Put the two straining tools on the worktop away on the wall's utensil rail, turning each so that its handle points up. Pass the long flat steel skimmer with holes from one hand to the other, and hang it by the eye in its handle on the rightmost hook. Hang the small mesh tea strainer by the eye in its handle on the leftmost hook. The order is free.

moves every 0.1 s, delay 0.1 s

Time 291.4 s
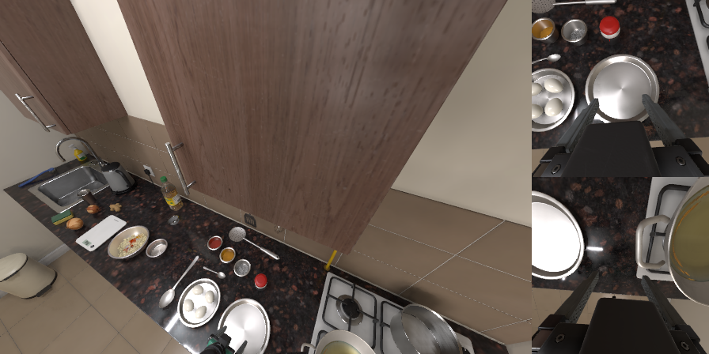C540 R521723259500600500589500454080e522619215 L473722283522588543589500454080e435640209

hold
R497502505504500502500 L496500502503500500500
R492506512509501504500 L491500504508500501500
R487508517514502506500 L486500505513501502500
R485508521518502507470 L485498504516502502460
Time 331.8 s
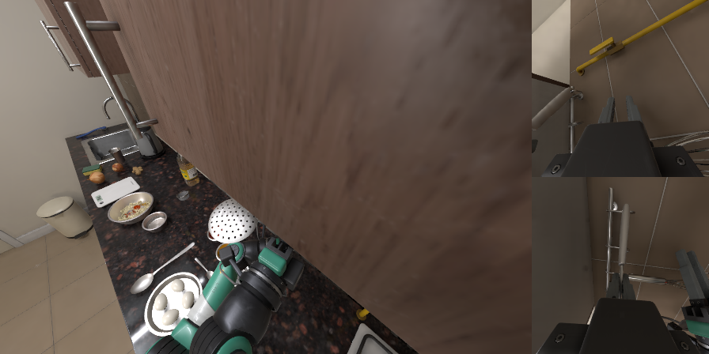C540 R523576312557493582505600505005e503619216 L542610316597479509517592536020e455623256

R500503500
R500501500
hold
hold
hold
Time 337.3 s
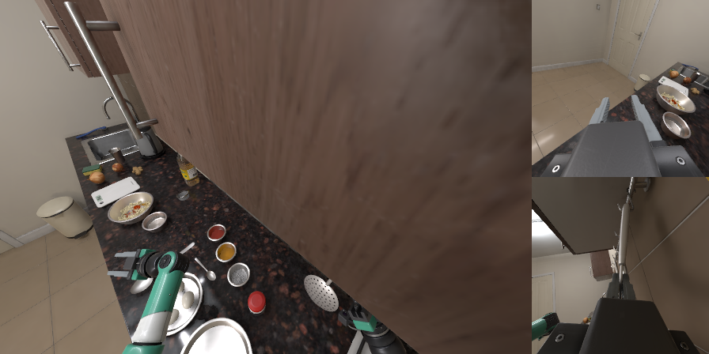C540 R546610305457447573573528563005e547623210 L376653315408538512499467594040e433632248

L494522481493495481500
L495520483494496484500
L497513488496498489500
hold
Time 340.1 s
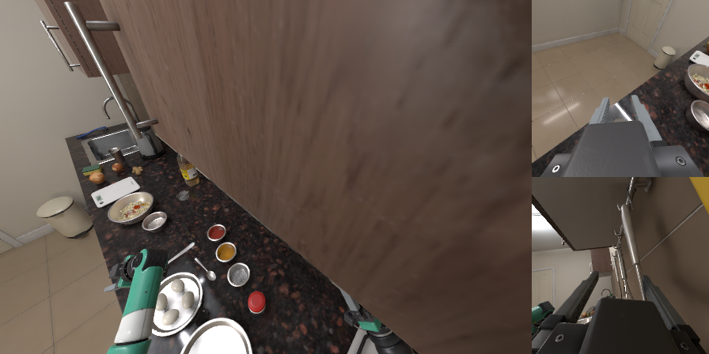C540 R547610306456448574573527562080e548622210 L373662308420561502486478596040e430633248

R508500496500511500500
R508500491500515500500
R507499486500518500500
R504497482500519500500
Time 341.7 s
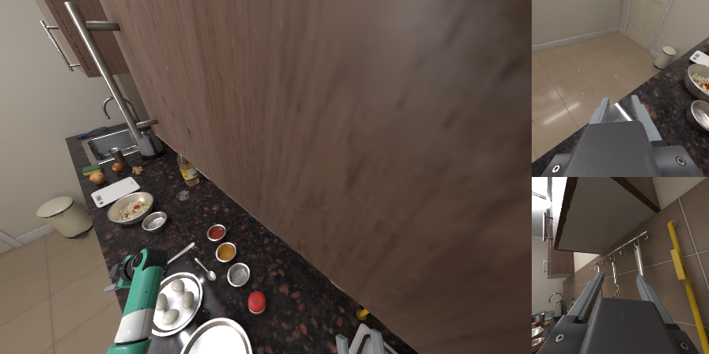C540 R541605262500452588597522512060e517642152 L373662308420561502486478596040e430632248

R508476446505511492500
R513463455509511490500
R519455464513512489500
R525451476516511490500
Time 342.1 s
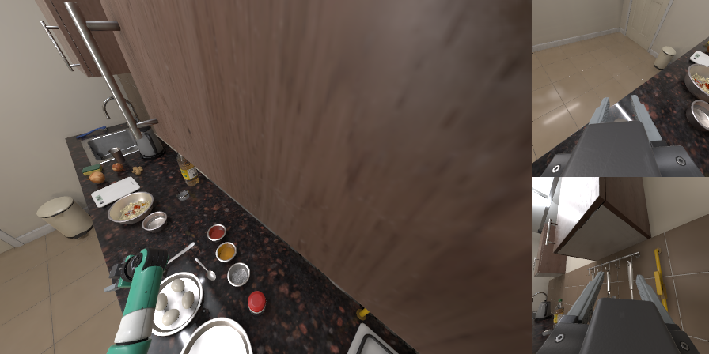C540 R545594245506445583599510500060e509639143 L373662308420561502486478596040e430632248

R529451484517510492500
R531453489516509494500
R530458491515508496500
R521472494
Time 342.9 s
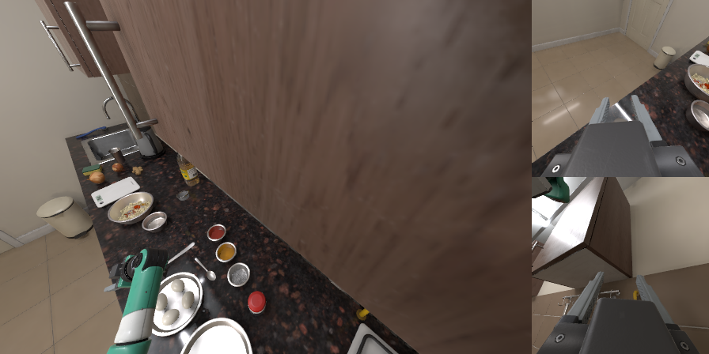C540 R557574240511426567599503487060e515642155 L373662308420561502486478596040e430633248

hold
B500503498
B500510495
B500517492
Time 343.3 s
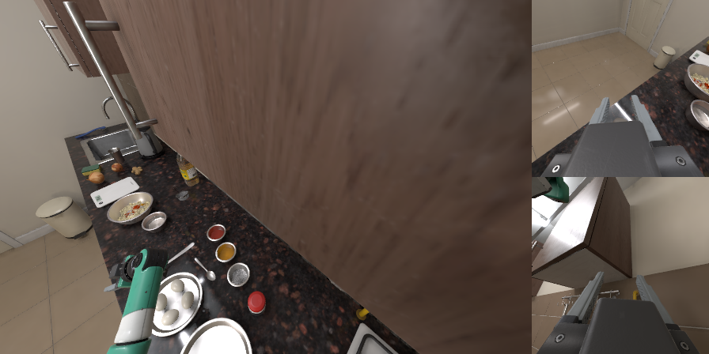C540 R557574240511426567599503487060e513642155 L373662309421561503486478596040e429633249

B500524489
B500531485
B500537481
B500543479
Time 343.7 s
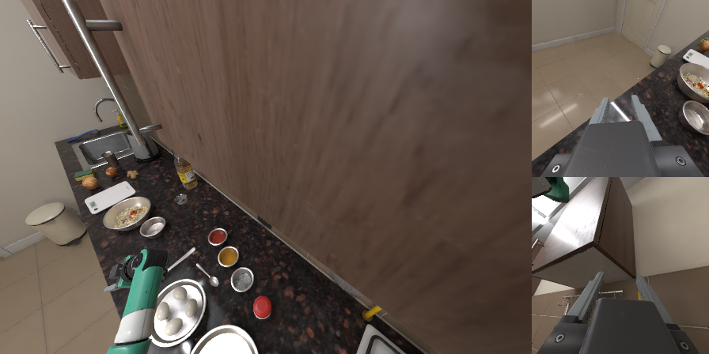C540 R553569236512426567599503486060e509638152 L370657307420560503487478597040e426628246

L500500500 B501548476
B501553474
B501558471
B501562469
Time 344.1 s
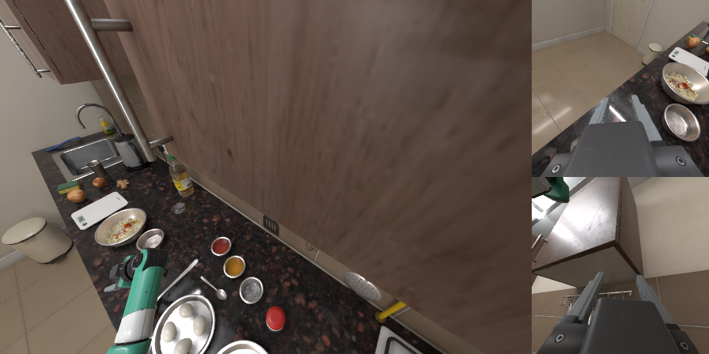C540 R555571243512426567599503485060e510639159 L372659315420560504488478597040e427629254

B501565468
B501568467
B501570465
B502572464
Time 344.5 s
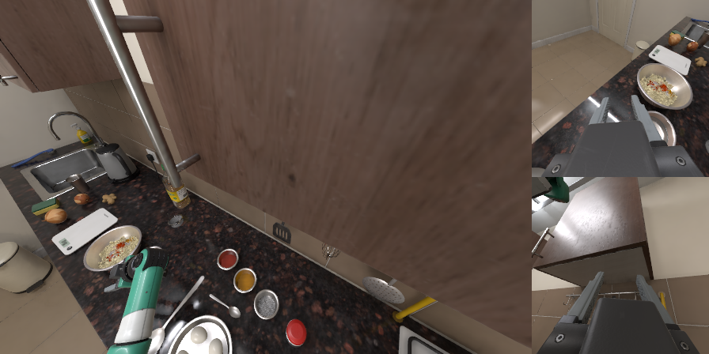C540 R549570238513426566599503484060e504638155 L368658312420560505489478597040e422628251

B502573464
B502573464
R500500500 B501572464
B501571465
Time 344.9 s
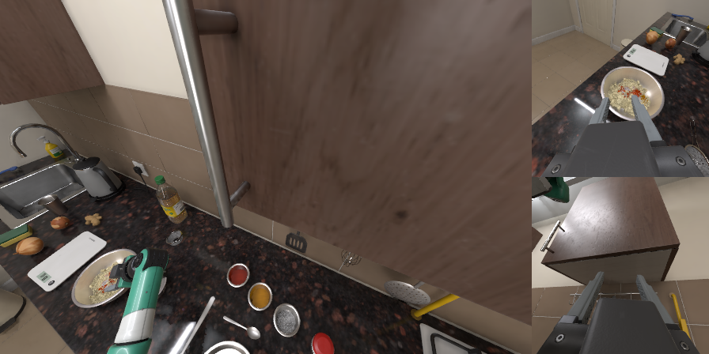C541 R551571237513426566599503484060e506639154 L370659311420560505489478597040e424629250

B501569466
B501566467
B501563469
B501560471
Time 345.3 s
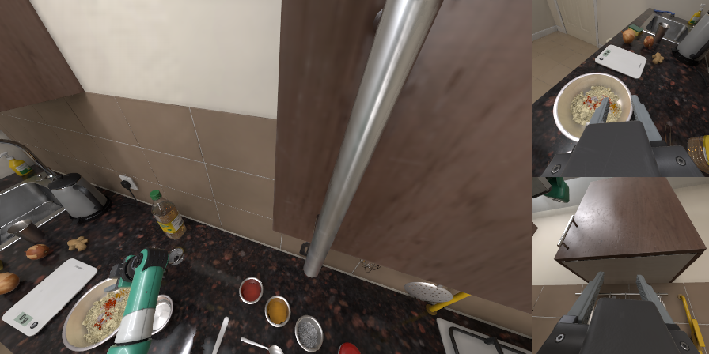C540 R552571238513426566599503484060e507639155 L370659312420560504488478597040e425629250

B501555473
B501550475
B501545477
B500539480
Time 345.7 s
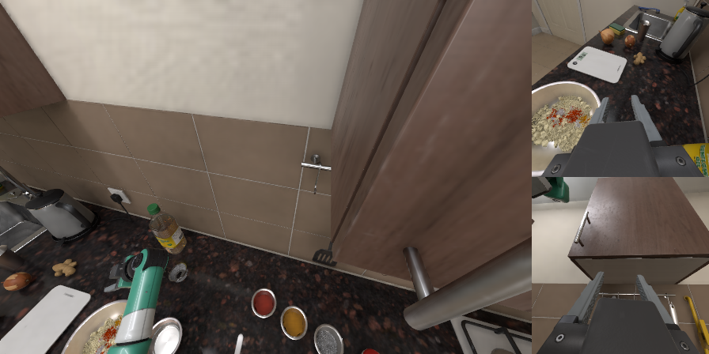C540 R553568236513426566599503485060e508636153 L370656309420560504488478597040e425626248

B500533484
B500526487
B500519490
B500513494
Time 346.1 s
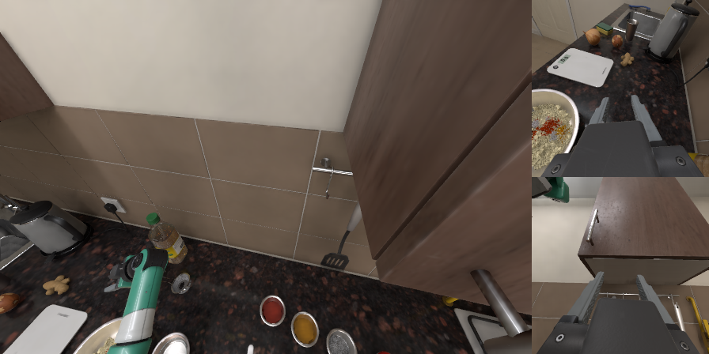C540 R557569238512426566599503486060e513637153 L374656308420560503487478597040e429627248

hold
hold
hold
hold
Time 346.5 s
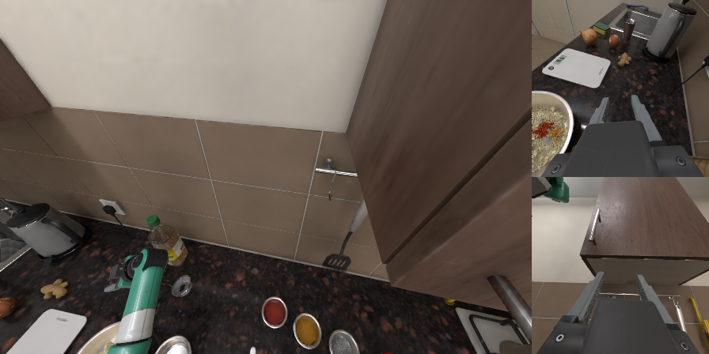C540 R557568237511426567599503486060e513636152 L374656306421561503486478597040e429626246

hold
hold
L514505497498504496500
L529510494496507492500
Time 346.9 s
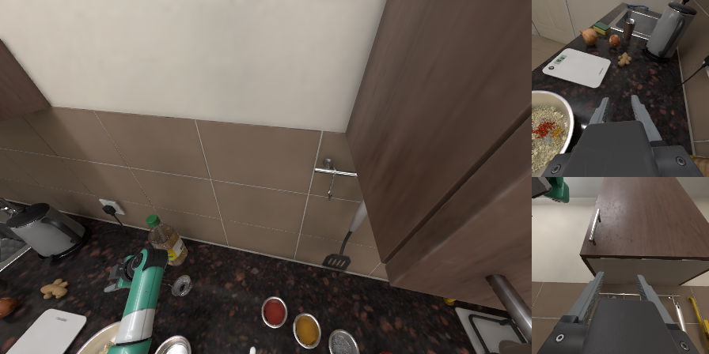C540 R557568237511426566599503486060e513636153 L374656306421561503487478597040e429627246

L545513492493509488500
L551513494492509487500
L552516503491510487500
L549520512491511487500
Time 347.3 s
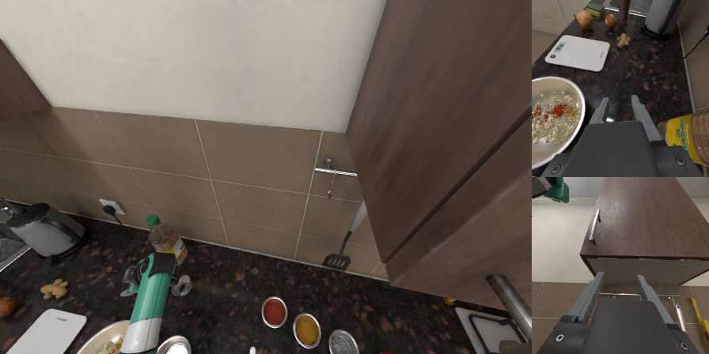C540 R557568237512426566599503486060e513636153 L391661305432573506496488599040e433628243

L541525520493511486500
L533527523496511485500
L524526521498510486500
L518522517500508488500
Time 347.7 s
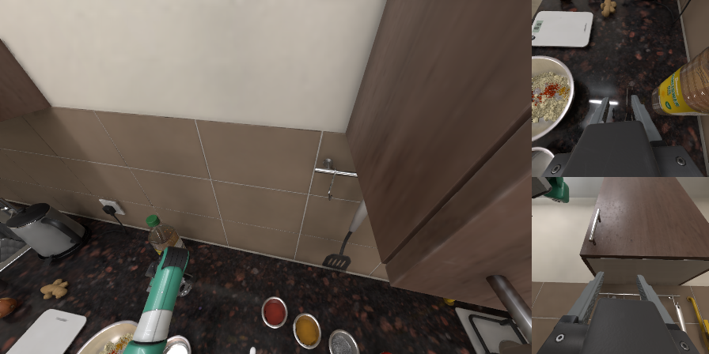C540 R557568237511426567599503486060e513636153 L404670312446583509508495600040e435626247

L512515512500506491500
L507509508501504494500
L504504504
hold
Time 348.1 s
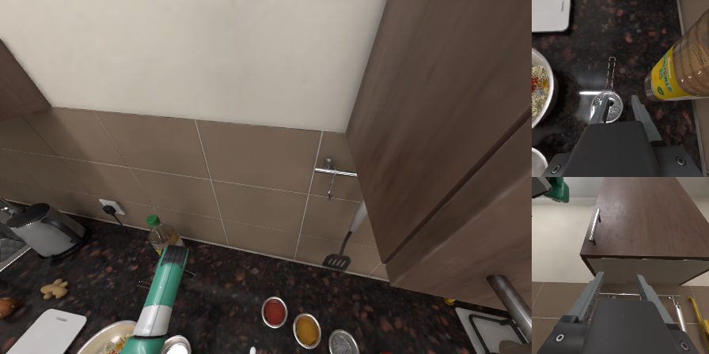C540 R557568237511426567599503486060e513636153 L407674315453588512514493599040e434625248

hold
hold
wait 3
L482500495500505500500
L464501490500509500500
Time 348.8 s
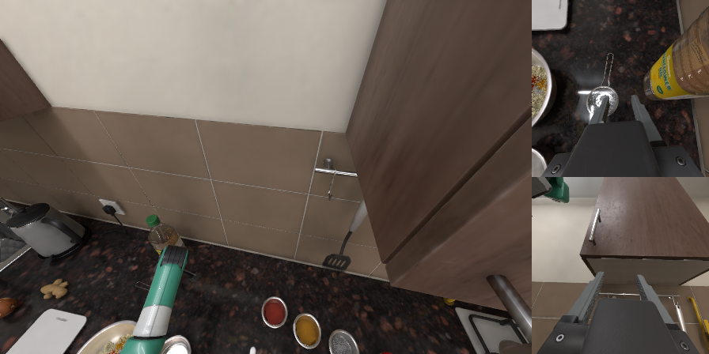C540 R557568237511426567599503486060e513636153 L407674315454588513514493599040e434626248

L454504486500511500500
L458509488500509500500
L472519493500506501500
L484529497
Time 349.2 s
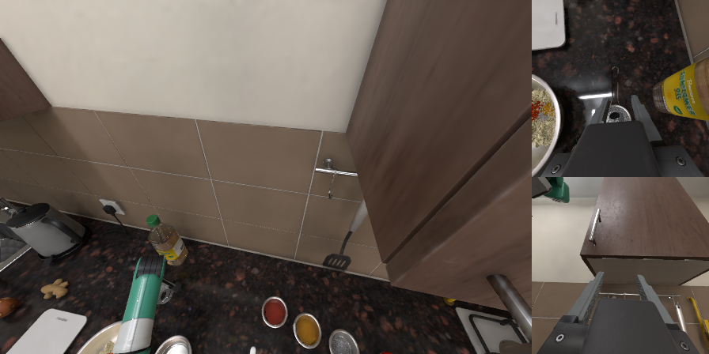C540 R557568237511426567599503486060e513636153 L393676311456588518525493596040e428629241

L493531500
L497527501
L499518501
L500511500
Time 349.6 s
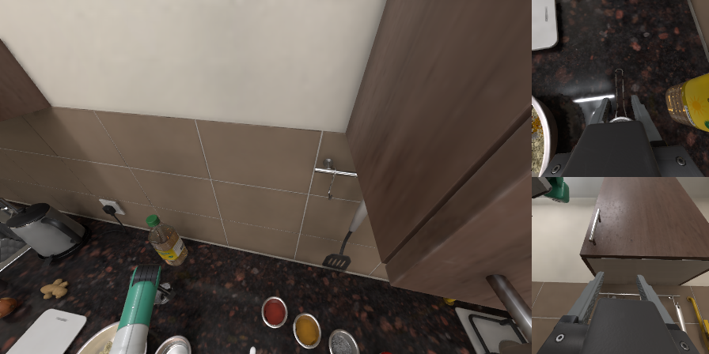C540 R557568237511426567599503486060e513636153 L389687311455588518527494596040e427629241

L501505500
hold
hold
L500500500500500500460
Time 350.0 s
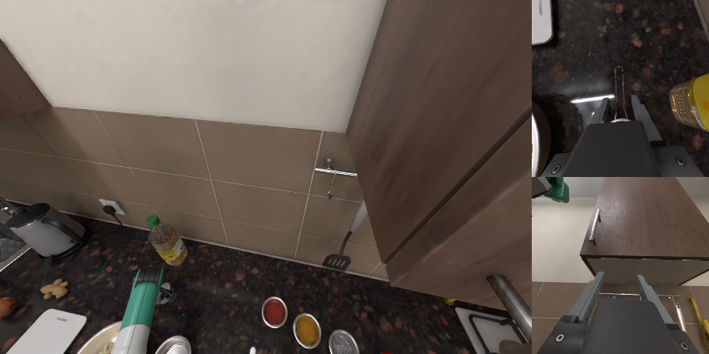C540 R557568237511426567599503486060e513636153 L390689311455587519527493596040e427629241

hold
hold
hold
hold
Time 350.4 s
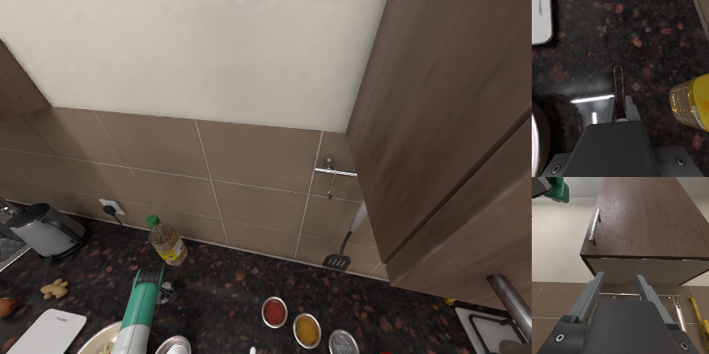C540 R557568237511426567599503486060e513636153 L390689311455587519527493596017e427629241

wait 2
L500499500
L500496500
L500490499
L500485498
L499477497
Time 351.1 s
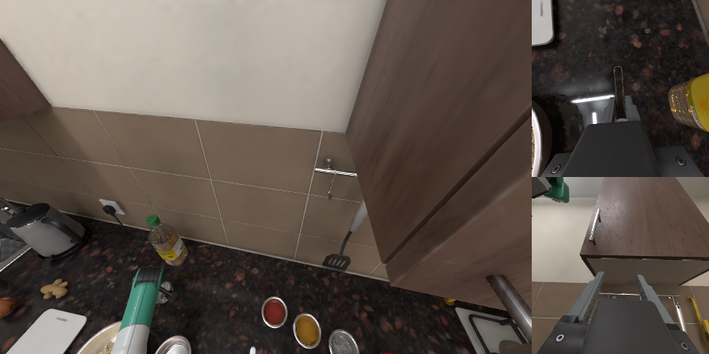C540 R557568237511426567599503486060e513636153 L390687311455587519527493596017e427630240

L499471497
L498465496
L499465496
L499475497
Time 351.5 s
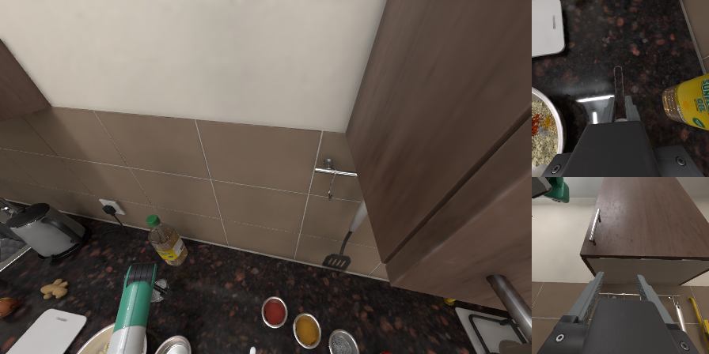C540 R557568237511426566599503486060e513636153 L389676310455587519527493596017e427630240

hold
hold
hold
hold
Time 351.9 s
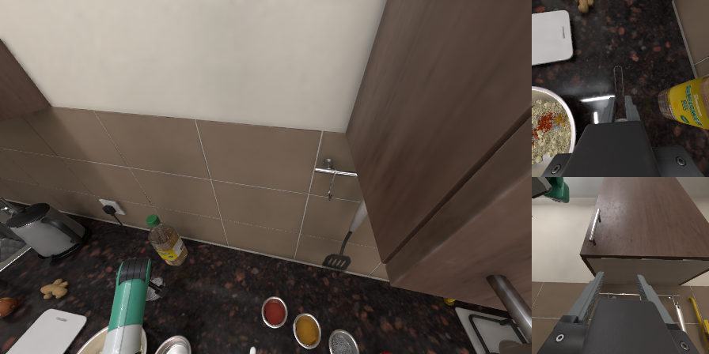C540 R557568237511426567599503486060e513636153 L389671309455587519527493596017e427630240

L514489503500504505500
L528478505499507510500
L541469507500510513500
L545466508502510514500
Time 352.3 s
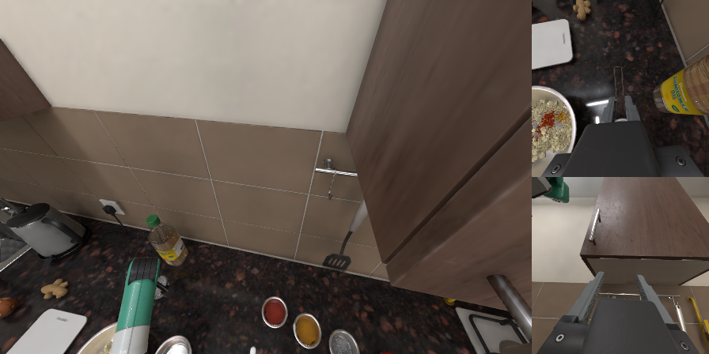C540 R557568237512426566599503486060e513636153 L397665310448583522534497594017e432630240

L548465508504511513500
L551464507505511512500
L553464506507512511500
L555464505508512510500
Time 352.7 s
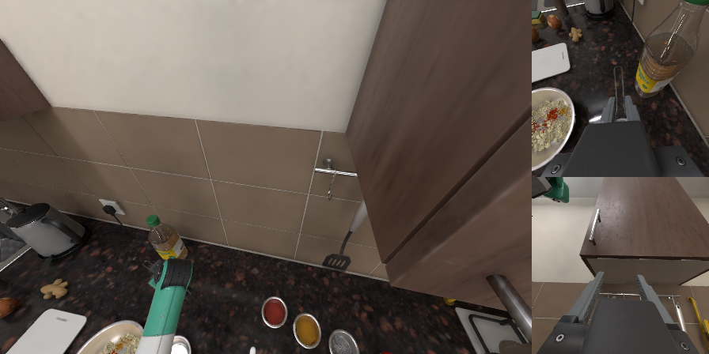C540 R557568237512426566599503486060e513636153 L415652313440572535548497588017e440630238

L556466503509513508500
L557466502510514507500
L557466500510515506500
L558467498511515505500
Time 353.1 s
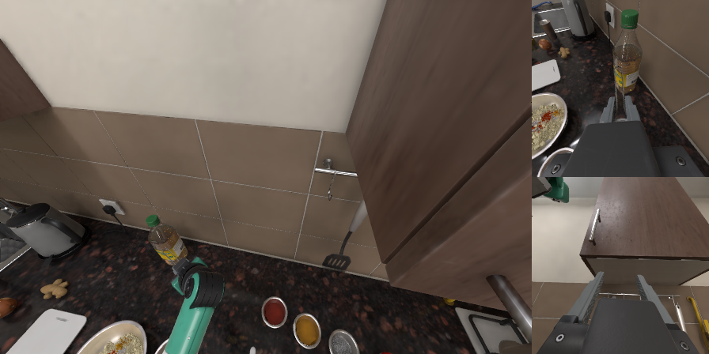C540 R557568237512426566599503486060e513636153 L436640314441561553562492578017e448630235

L558467497511516503500
L559468495511517502500
L559467494511518502500
L560467493511518502500
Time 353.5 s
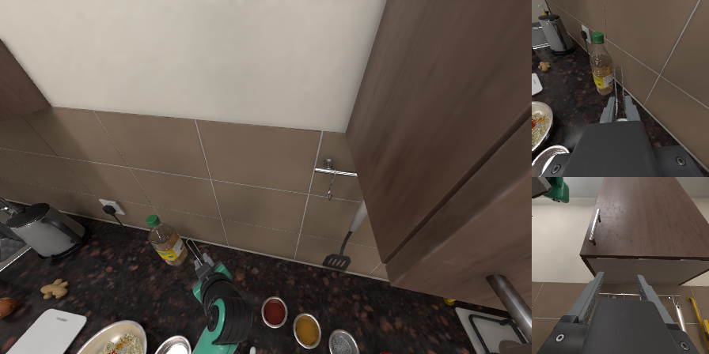C540 R557568237512426566599503486060e513636153 L457628312452551571577485562017e454630231

L560467491511518501500
L560467490510519500500
L559467488510520500500
L559466487510520500500
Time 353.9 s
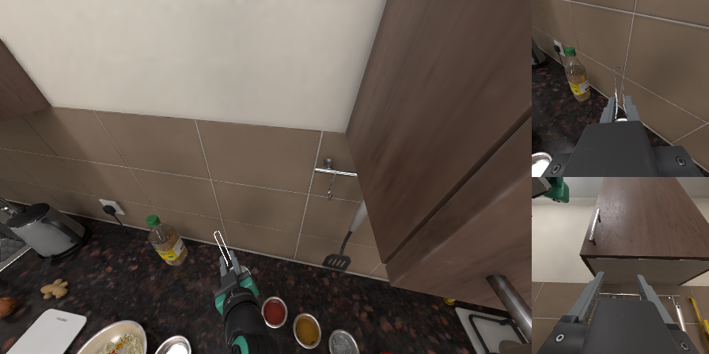C540 R557568237512426566599503486060e513636153 L478616308470541586589479541017e461629227

L559466486510520501500
L558465485510520501500
L557464485509520502500
L556463485509520503500
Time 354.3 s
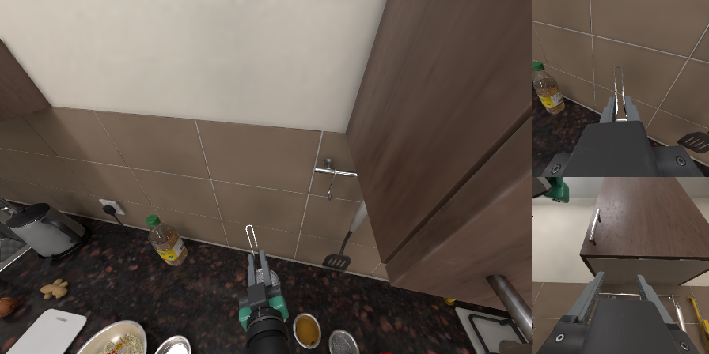C540 R557568237512426566599503486060e513636153 L499603303492530595596478515017e467627224

L556462486509520504500
L554460487509519504500
L550459491509518506500
L546459495509516507500
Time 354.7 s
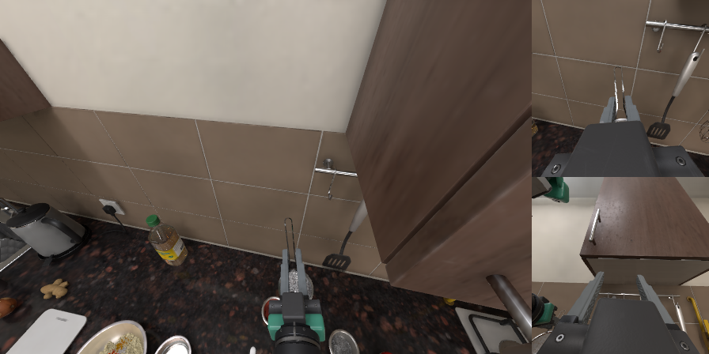C540 R557568237512426566599503486060e513636153 L519589298513519597598483490017e475622223

L540462504507514508500
L533466511503511508500
L522475518499507506500
L513485521496504504500
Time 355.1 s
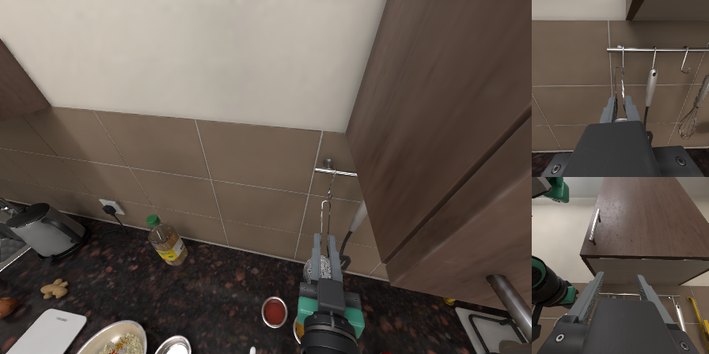C540 R557568237512426566599503486060e513636153 L531577301525516595597493476017e483614227

L507493517496502502500
L503496511
L502499505499500501500
hold
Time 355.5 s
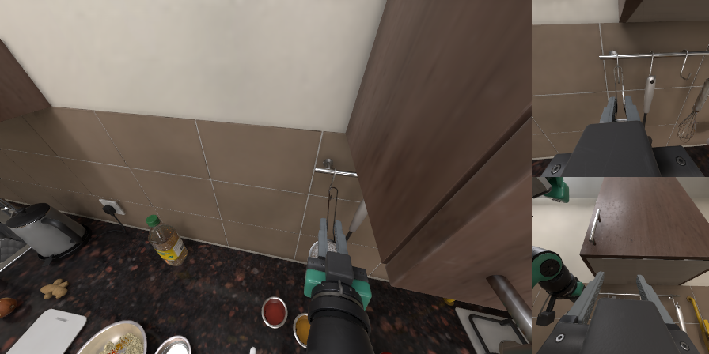C540 R557568237511426567599503486060e513636153 L533575305526520594597494474017e485610231

L500500501
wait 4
L500504501499500500500
L500509501
L500510501
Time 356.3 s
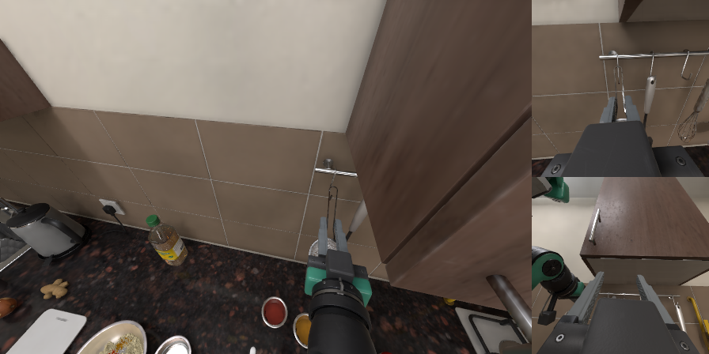C540 R557568237511426567599503486060e513636153 L533575306526521594597494475017e485611231

L500509500
L500508500
L500509500
L500509500
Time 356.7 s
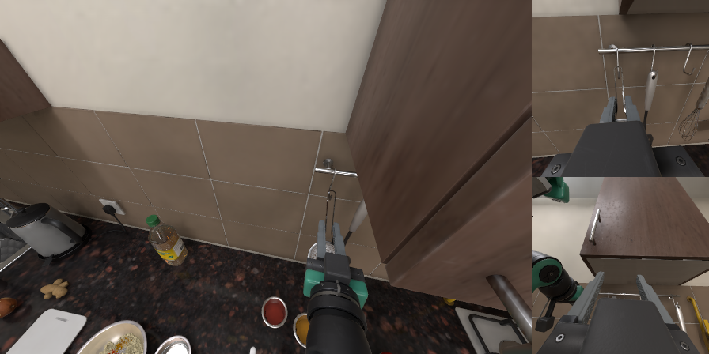C540 R557568237511426567599503486060e513636153 L533579306526521594597494475017e483613231

L500509501
hold
hold
hold
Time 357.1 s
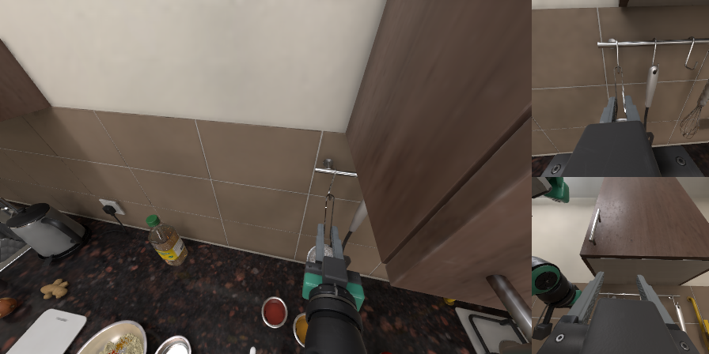C540 R557568237511426567599503486060e513636153 L533582306526521594597494475017e482614230

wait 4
L501504502504500499500
L501507505509500498500
L501509507512500497500
L501507507513500497500
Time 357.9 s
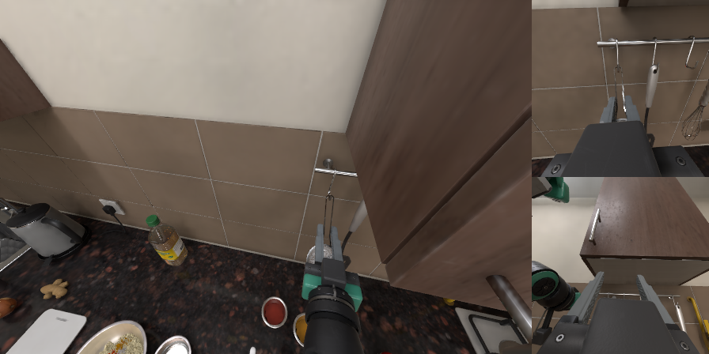C540 R557568237511426567599503486060e513636153 L533583307526515595597494475017e479617229

L502506507513500497500
L502505507514500497500
L502506508516500497500
L502506510518500496500
